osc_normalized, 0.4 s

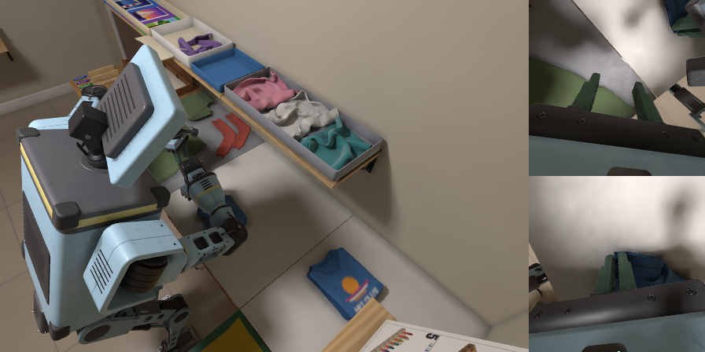R 368 86 784, 1 0 -100, 98 18 1, 7. L 407 251 882, 0 -17 -98, -82 -56 10, 50. Base. Camera 63 -659 1831, 44 49 -75, 77 -64 3

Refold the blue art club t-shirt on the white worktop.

[0.006, 0.015, 0.006, -0.001, 0.008, -0.001, 0.60, 0.000, 0.000, 0.000, 0.000, 0.000, 0.000, 0.09, 0.000, 0.000, 0.000]
